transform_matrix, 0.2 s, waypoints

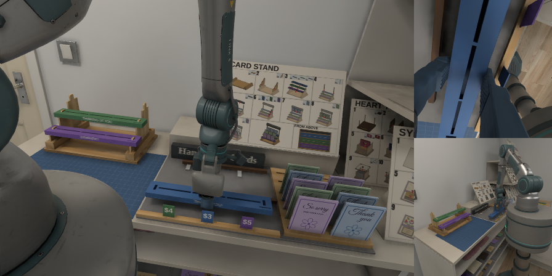R 241 -343 47, -7 3 -100, -93 36 8, 51. Base. Camera -216 -193 478, 86 -25 -45, -24 -97 8
matrix: -0.360 -0.930 -0.075 0.241 -0.933 0.359 0.031 -0.343 -0.002 0.081 -0.997 0.047; gripper: 0.051
base: 0.000 0.000 0.000

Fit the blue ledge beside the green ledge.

matrix: -0.360 -0.930 -0.077 0.270 -0.933 0.358 0.033 -0.326 -0.003 0.083 -0.997 0.070; gripper: 0.040
